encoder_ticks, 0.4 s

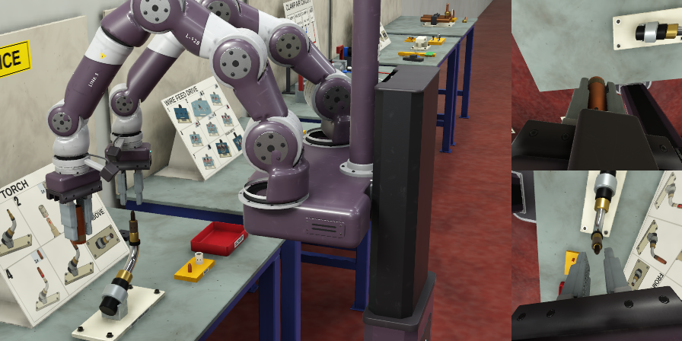R joints -30 41 10 88 0 41 98, 455 36 1054, 0 -1 -100, 93 38 0, 24. L joints 16 22 21 102 0 35 -33, 424 292 1082, 0 0 -100, -30 -95 0, 25. Torso joints 846. Base. Camera -404 1474 1668, 34 -88 -32, -93 -36 -1
1709,2518,2162,3049,2044,2513,3160,24,2228,2295,2291,3210,2049,2442,1667,25,846,0,0,2048

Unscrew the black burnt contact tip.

1709,2524,2168,3046,2043,2503,3309,24,2228,2295,2291,3210,2049,2442,1667,0,846,0,0,2048
